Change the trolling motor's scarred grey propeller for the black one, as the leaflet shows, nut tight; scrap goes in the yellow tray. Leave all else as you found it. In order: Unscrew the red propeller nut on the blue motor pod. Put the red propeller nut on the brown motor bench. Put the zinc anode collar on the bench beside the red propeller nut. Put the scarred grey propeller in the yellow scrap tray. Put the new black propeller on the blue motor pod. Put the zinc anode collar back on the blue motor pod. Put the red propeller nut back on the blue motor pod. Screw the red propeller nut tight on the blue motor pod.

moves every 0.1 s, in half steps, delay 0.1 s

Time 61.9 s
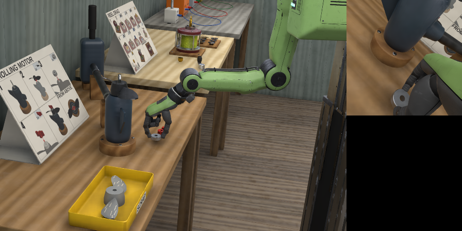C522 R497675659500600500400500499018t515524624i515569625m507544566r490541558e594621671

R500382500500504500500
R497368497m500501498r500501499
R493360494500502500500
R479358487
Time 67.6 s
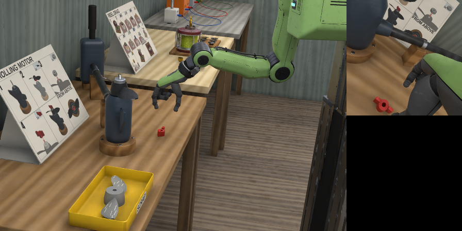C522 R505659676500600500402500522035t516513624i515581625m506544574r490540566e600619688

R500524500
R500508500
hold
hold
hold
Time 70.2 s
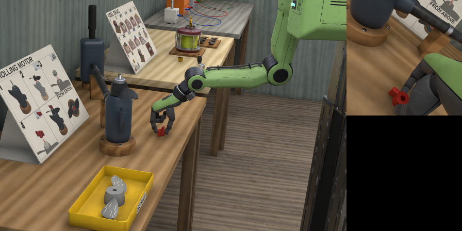C522 R501679675500600500401500515011t514528624i515563625m506544570r490540562e598620682

R500476500m500500497r500500497
R500450500500502500500
R502426499500506500500m500500497r500501497
R502398499500508500500
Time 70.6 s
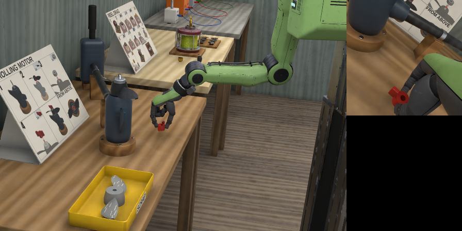C522 R501672675500600500401500517011t515528624i515564626m507544567r490540559e598620683

R500374500500510500500m500500497r500501498
R492356492500510500500
R483348481499508498500
R467350468501500497500m500501499r500502499
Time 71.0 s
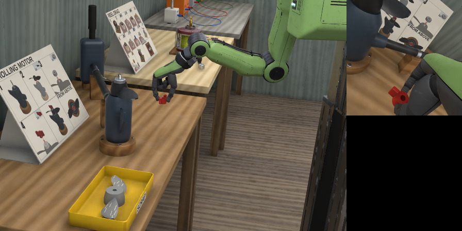C522 R501645675499600500403499524011t515528624i515564626m507544564r490541556e595619687

R450358454501490497500
R432376437500480500500
R416396420500468500500
R408428411500462500500
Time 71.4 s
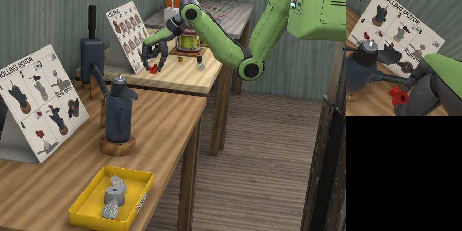C522 R489617664499600500401499514011t515528624i515564626m507545563r490543556e572616678

R402458407500462500500
R411486414500466500500
R429504430500474500500
R452516453498484501500
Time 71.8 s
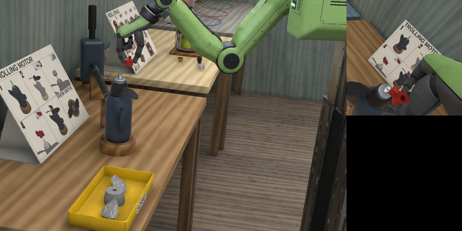C522 R470610646501600500401501488011t515528624i515564626m507545563r490543556e552606661

R477522477499494503500
R495522493
hold
hold
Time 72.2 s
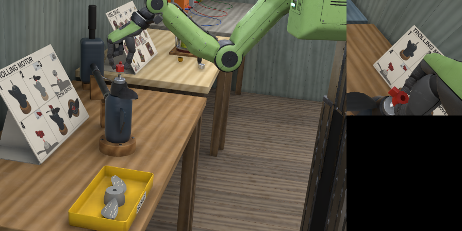C522 R466613642500600500401500483011t515528624i515564626m507545563r490543556e549604656

hold
R500502500
R498506501
R499510503
R501510502
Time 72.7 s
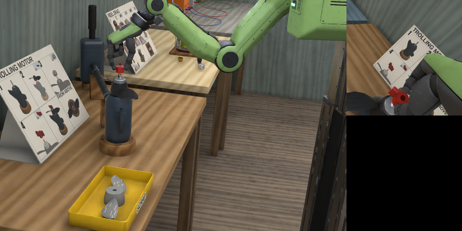C522 R466614642500600500401500484011t515528624i515564626m507545563r490543556e550605656

R500510500
R500512500
R500512500
R500512500
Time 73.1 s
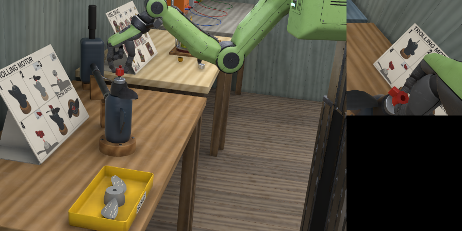C522 R466616642500600500401500484011t515528624i515564626m507545563r490543556e551605657

R500510500
hold
hold
Rt500510497i502490497
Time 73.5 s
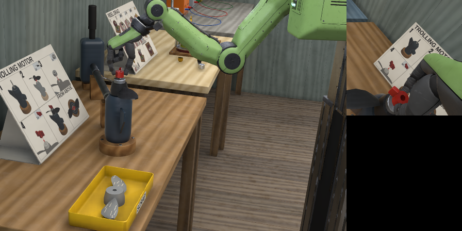C522 R466618642500600500401500484012t516528624i516564625m507545563r490543556e552606657

Rt500503499i501497499
Rt500499500i500501500
Rt500498500i499502500
Rt500497500i499503500
Rt500496500i500505500m500500501
Rt500488500i500513500m500501504r500498505
Rt499481500i500519500m500500506r500499505
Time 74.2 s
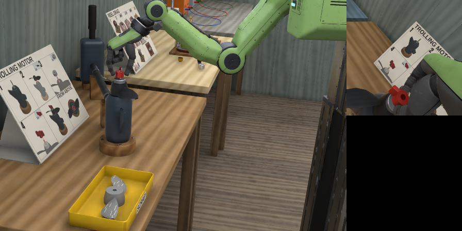C522 R466618642500600500401500484016t516525624i515567626m507545563r490543556e552606657

Rt499483500i500518500m500500506r500499505
Rm500499505r500499505
Rt500496500i500504500m500499504r500499505
Rm500499504r500499504
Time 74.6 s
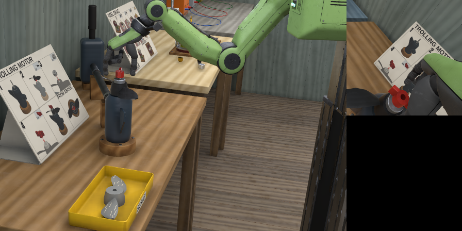C522 R466618642500600500401500484046t514506624i515589626m507545570r490541562e552606657

R503498503500502500500
R520494517500506500500
R535490531500510500500
R536490528500510500500
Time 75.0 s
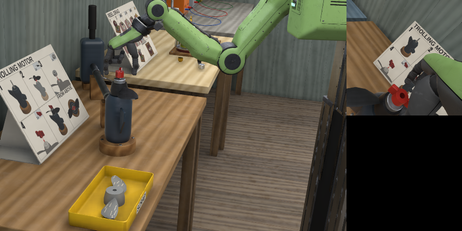C522 R467618643500600500401500486048t515504624i515590626m507544574r490540566e553607658

R530494520
R529498512500504500500
R532500508
R537502500499498498500
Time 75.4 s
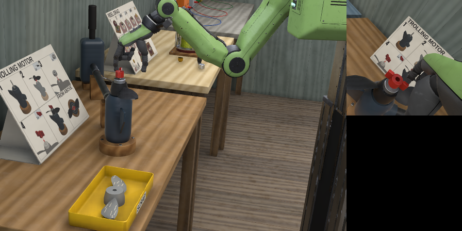C522 R474616648499600500400499491048t515504624i515590626m507544574r490540566e557610661

R538500488501492497500i500497500
R531500472500486500500i500495500
R517500458500482500500i501494500
R493500453500482500500
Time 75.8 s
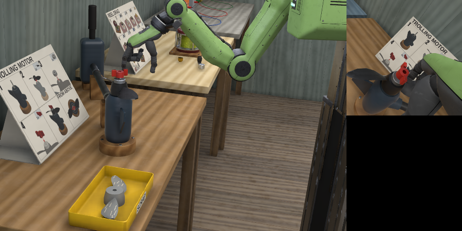C522 R481616646500600500401500486049t515504624i513592625m507544574r490540566e562612659

R469500459500486500500i502497500
R451500477500496500500i502500500
R448502500499504498500i502503500
R458502524500512500500i501505500
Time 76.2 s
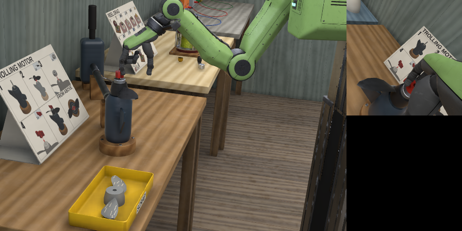C522 R477616639500600500403500478045t515504624i515584625m507544574r490540566e558610654

R475500539500516500500i500507500
R502500547500518500500
R525500544500516500500i498505500
R544500527501508502500
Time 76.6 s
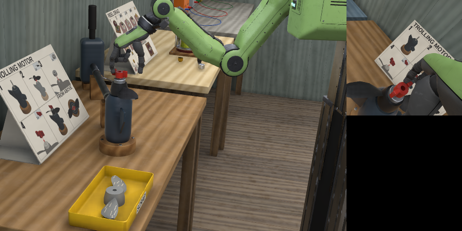C522 R472617644501600500401501487048t515504624i517590625m507544574r490540566e555608659

R552502506500500500500i497499500
R547502482500490500500i498496500
R531500465500484500500i499493501
R505500455500482500500i501493501
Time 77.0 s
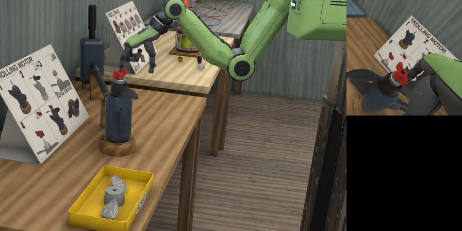C522 R480617647500600500401500488051t515504624i513595624m507544574r490540566e562612660

R479502455502482499500i502495501
R457502466i503497501
R446500486500500500500
R451500512500510500500i502504500
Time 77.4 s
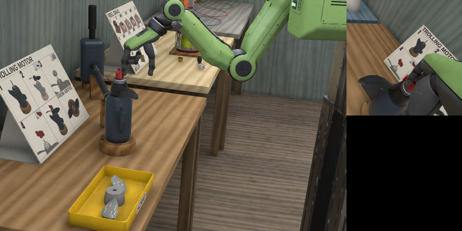C522 R479617640500600500403500478046t515504624i513585626m507544574r490540566e560610654

R466500534500516500500i500507499
R493500544500518500500i499507499
R515500546500516500500i498506499
R538500534500510500500
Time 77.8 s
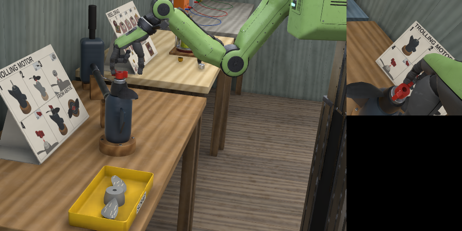C522 R471617643500600500401500486047t515504624i517588626m507544574r490540566e555608658

R550500516
R550500494500494500500i498497500
R538500473500486500500i499495501
R517502458500482500500i500493501
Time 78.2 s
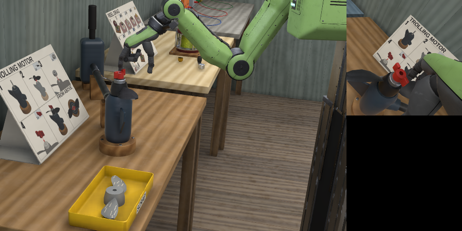C522 R480617647500600500401500489051t515504624i514596624m507544574r490540566e561612660

R491502452500482500500i503494501
R466502460500488500500i503495501
R450500475
R449500502500504500500i502502500
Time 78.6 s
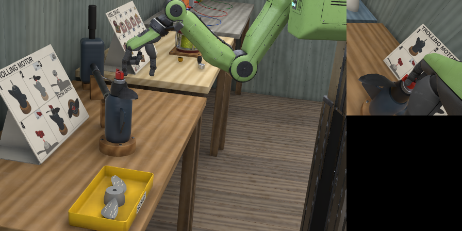C522 R479617640500600500402500478045t515504624i514585626m507544574r490540566e561611655

R458500524500512500500i501505499
R479500542500516500500i500507499
R503500549500518500500i498506499
R531500541500514500500i498505500
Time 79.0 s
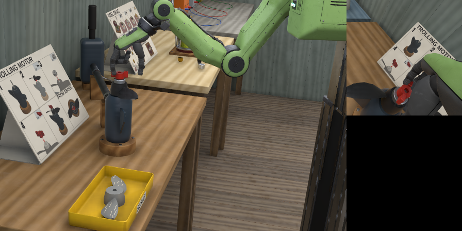C522 R471617642500600500401500484046t515504624i517587625m507544574r490540566e555608657

R548502525
R551500502500498500500i498499500
R544500481500490500500i498496500
R526500463500484500500i499494501
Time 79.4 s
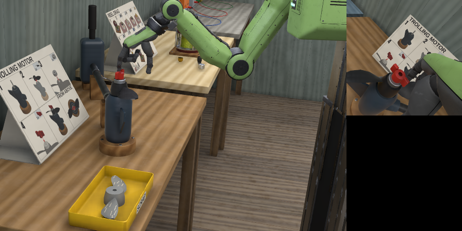C522 R479617647500600500401500490051t515504624i515596625m507544574r490540566e561612661

R502502454500482500500i501493501
R477502456499484498500i503495501
R457502466
R448500490500500500500
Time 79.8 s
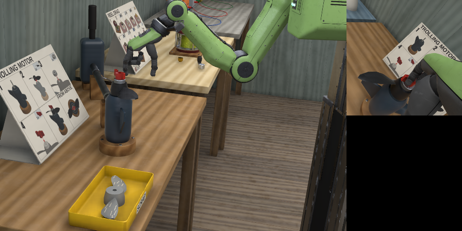C522 R480618640500600500402500479046t515504624i513586625m507544574r490540566e562612655

R452500514500508500500i501504500
R468500531500512500500i501506500
R486500539500514500500i500506499
R505500537501514502500i499506499
